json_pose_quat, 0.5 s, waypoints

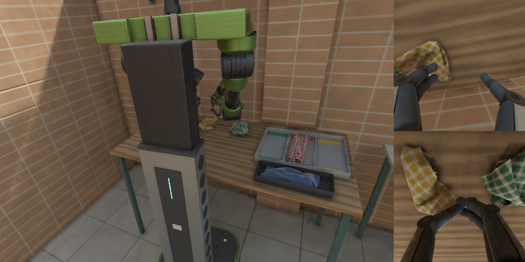R 628 31 109, 0 0 -100, -5 -100 0, 0, tips 0 -2 141, 12 3 143, -12 5 144. L 660 233 171, 0 0 -100, 38 93 0, 79, tips 0 49 146, 12 -47 147, -12 -47 147. Base. Camera -781 -405 771, 81 35 -47, 36 -93 -8
{"right": {"position": [0.628, 0.031, 0.109], "rotation": [0.002, 1.000, -0.026, 0.002], "gripper": 0.000, "thumb": [0.000, -0.002, 0.141], "index": [0.012, 0.003, 0.143], "middle": [-0.012, 0.005, 0.144]}, "left": {"position": [0.660, 0.233, 0.171], "rotation": [0.002, -0.191, -0.982, 0.000], "gripper": 0.079, "thumb": [0.000, 0.049, 0.146], "index": [0.012, -0.047, 0.147], "middle": [-0.012, -0.047, 0.147]}, "base": [0.000, 0.000, 0.000]}

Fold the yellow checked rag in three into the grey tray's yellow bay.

{"right": {"position": [0.598, 0.023, 0.167], "rotation": [0.002, 0.994, -0.106, 0.002], "thumb": [0.000, 0.012, 0.133], "index": [0.012, -0.008, 0.138], "middle": [-0.012, -0.008, 0.138]}, "left": {"index": [0.012, -0.048, 0.147], "middle": [-0.012, -0.048, 0.147]}}
